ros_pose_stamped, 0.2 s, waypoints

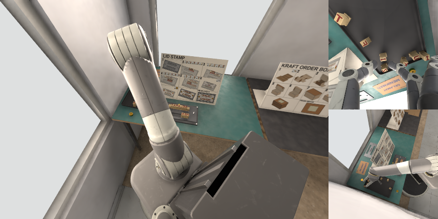R 602 -284 73, 1 -14 -99, 100 4 0, 28, tips 0 -27 176, 30 123 159, 0 24 178, -30 120 161. Base. Head -42 54. Camera -6 107 679, 43 -40 -81, -68 -74 0
pose: {position: {x: 0.6023, y: -0.2844, z: 0.0729}, orientation: {x: 0.692, y: 0.719, z: -0.048, w: 0.052}}
gripper: {position: 0.0279}
thumb: {thumb_x: 0.0000, thumb_y: -0.0269, thumb_z: 0.1757}
index: {index_x: 0.0303, index_y: 0.1226, index_z: 0.1589}
middle: {middle_x: 0.0000, middle_y: 0.0243, middle_z: 0.1782}
ring: {ring_x: -0.0303, ring_y: 0.1199, ring_z: 0.1612}
base: {forward: 0.0000, left: 0.0000, turn_left: 0.000}
head: {pan: -0.741, tilt: 0.944}

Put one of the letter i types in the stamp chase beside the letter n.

gripper: {position: 0.0281}
thumb: {thumb_x: 0.0000, thumb_y: -0.0267, thumb_z: 0.1756}
index: {index_x: 0.0303, index_y: 0.1256, index_z: 0.1559}
middle: {middle_x: 0.0000, middle_y: 0.0241, middle_z: 0.1781}
ring: {ring_x: -0.0303, ring_y: 0.1239, ring_z: 0.1578}
base: {forward: 0.0001, left: 0.0000, turn_left: 0.000}
head: {pan: -0.734, tilt: 0.944}
